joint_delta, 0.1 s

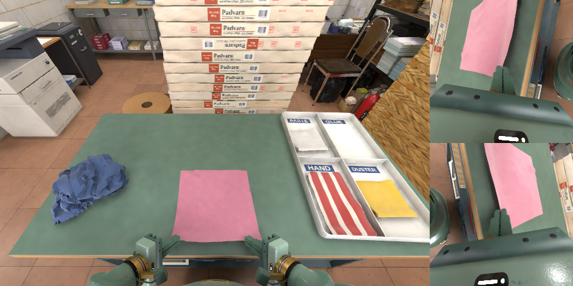R joints 4 52 -73 125 -22 -45 13, 255 -106 855, 61 51 -61, 71 0 71, 2. L joints -11 50 -54 125 -17 -36 -3, 258 123 851, 62 -50 -61, -70 0 -71, 2. Torso joints 418. Base. Head 0 48. Camera 120 0 1454, 67 0 -74, 0 -100 0

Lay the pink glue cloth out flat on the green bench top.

R501499498501506492496514 L499500500500499501500514 E500500
